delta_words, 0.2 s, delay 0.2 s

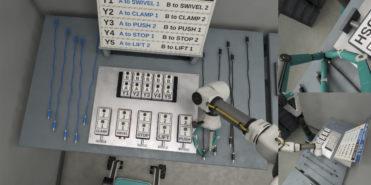R 270 1070 1, -4 64 -76, 4 77 64, 8, tips 0 -8 197, 10 3 198, -11 5 198. Base. Camera 1083, -1 97 24, 100 1 0

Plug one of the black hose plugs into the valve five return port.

R up 2 near 1 tipaway 0 close 8t500501500i494499498m506498499
